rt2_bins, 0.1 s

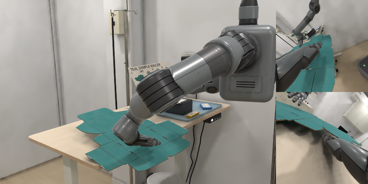R 603 -288 850, 11 24 -96, 43 86 26, 29, tips 58 103 74, 33 143 96, 6 153 101, -22 145 97. L 411 95 879, -1 -20 -98, 1 98 -20, 28, tips 58 -103 74, 33 -143 96, 6 -153 101, -22 -142 99. Base. Camera 14 1154 1392, 36 -91 -21, -93 -36 -3

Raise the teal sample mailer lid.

0 128 128 128 128 128 128 180 128 128 128 128 128 128 128 128 128 128 128 128 129 125 130 128 127 139 182 128 128 128 128 128 128 128 128 128 128 128 128 128 128 128
